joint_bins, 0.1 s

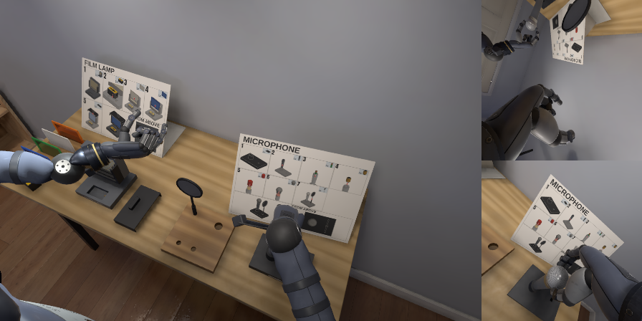R joints 24 38 -35 116 25 -79 37, 517 -190 999, 0 0 -100, 99 12 0, 43, tips 14 16 124, 24 74 125, 6 74 126, -10 42 57, -22 41 51. L joints 63 72 -87 127 -51 -27 4, 558 199 1221, 95 0 31, -12 92 36, 39, tips 16 -10 124, 15 -84 125, 6 -43 74, -10 -40 66, -22 -40 59. Torso joints 843. Camera 136 -241 1776, 57 25 -78, 41 -91 1

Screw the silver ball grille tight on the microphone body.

129 114 126 125 102 103 156 77 128 128 128 128 128 128 128 128 128 128 128 128 128 128 128 128 128 128 128 128 128 128 103 128 128 128 128 128 128 128 128 128 128 128 128 128 128 128 128
